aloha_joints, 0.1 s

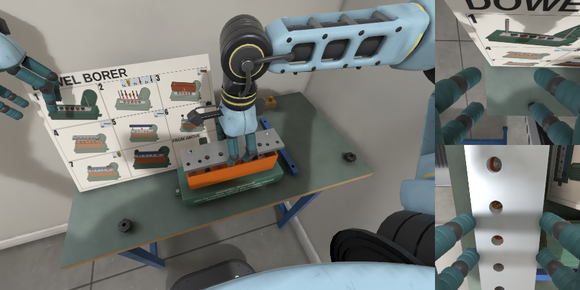R joints 121 47 -105 125 -68 85 -106, 363 -131 955, 0 0 -100, 100 0 0, 52, tips 19 -34 131, 19 34 131, -19 34 131, -19 -35 131. L joints 116 44 -94 82 -73 106 -50, 509 240 1055, 0 0 -100, 0 -100 0, 45, tips 19 30 131, 19 -30 131, -19 -30 131, -19 30 131. Torso joints 602. Base. Head -17 52. Camera 125 -21 1296, 59 -18 -79, -29 -96 0
[2.020, 0.761, -1.638, 1.427, -1.279, 1.855, -0.873, 0.40, 0.019, 0.030, 0.131, 0.019, -0.030, 0.131, -0.019, -0.030, 0.131, -0.019, 0.030, 0.131, 2.114, 0.817, -1.834, 2.176, -1.194, 1.483, -1.846, 0.47, 0.019, -0.034, 0.131, 0.019, 0.034, 0.131, -0.019, 0.034, 0.131, -0.019, -0.035, 0.131, 0.602, 0.000, 0.000, 0.000, -0.295, 0.907]

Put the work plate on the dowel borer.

[2.019, 0.758, -1.638, 1.423, -1.279, 1.855, -0.875, 0.40, 0.019, 0.030, 0.130, 0.019, -0.031, 0.131, -0.019, -0.031, 0.131, -0.019, 0.031, 0.131, 2.074, 0.818, -1.865, 2.194, -1.246, 1.445, -1.835, 0.33, 0.019, -0.023, 0.129, 0.019, 0.018, 0.128, -0.019, 0.018, 0.129, -0.019, -0.019, 0.129, 0.602, 0.000, 0.000, 0.000, -0.293, 0.907]
